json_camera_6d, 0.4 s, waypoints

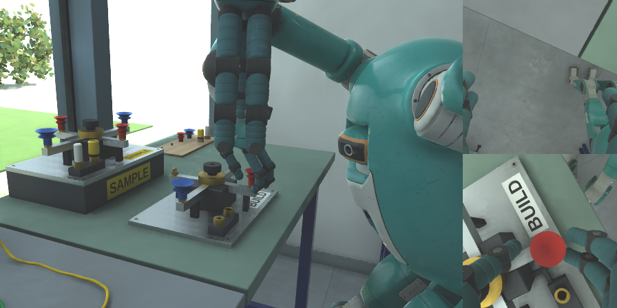R 33 48 784, 19 81 55, 66 31 -68, 43, tips 0 -28 146, 12 35 146, -12 29 145. L 9 -35 365, -3 96 26, 4 -26 96, 126, tips 0 75 145, 12 -74 147, -12 -74 147. Base. Camera 1150, 3 -96 -26
{"right": {"position": [0.033, 0.048, 0.784], "rotation": [0.727, -0.493, 0.478, 0.661, 0.314, -0.681], "gripper": 0.043, "thumb": [0.000, -0.028, 0.146], "index": [0.012, 0.035, 0.146], "middle": [-0.012, 0.029, 0.145]}, "left": {"position": [0.009, -0.035, 0.365], "rotation": [-0.999, -0.043, 0.026, 0.036, -0.261, 0.965], "gripper": 0.126, "thumb": [0.000, 0.075, 0.145], "index": [0.012, -0.074, 0.147], "middle": [-0.012, -0.074, 0.147]}, "base": [0.000, 0.000, 0.000]}

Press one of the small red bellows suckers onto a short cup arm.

{"right": {"position": [0.034, 0.049, 0.785], "rotation": [0.727, -0.493, 0.479, 0.662, 0.315, -0.680], "gripper": 0.041, "thumb": [0.000, -0.029, 0.146], "index": [0.012, 0.029, 0.147], "middle": [-0.012, 0.029, 0.147]}, "left": {"position": [0.009, -0.034, 0.365], "rotation": [-0.999, -0.043, 0.026, 0.036, -0.261, 0.965], "gripper": 0.126, "thumb": [0.000, 0.075, 0.145], "index": [0.012, -0.074, 0.147], "middle": [-0.012, -0.074, 0.147]}, "base": [0.000, 0.000, 0.000]}
